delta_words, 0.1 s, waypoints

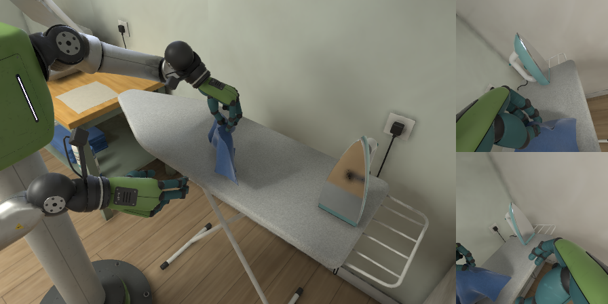R -131 485 503, 32 50 81, 93 0 -37, 64, tips 15 8 124, 23 88 126, 6 86 125, -10 40 66, -21 39 60. L -1 512 740, 14 99 -5, -95 15 28, 0, tips 15 -41 124, 24 -51 124, 2 -51 124, -10 -43 56, -22 -42 51. Camera 1590, 0 63 77, 100 0 0

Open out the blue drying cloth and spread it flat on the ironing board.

R up 1 tipnear 1 tipright 1 close 10t500505500i500495500m500493500r500500500l500500500 L left 15 up 47 near 26 tipnear 1 cw 5 tipright 3 open 1t504470485i497511495m503513493r500500500l500500500
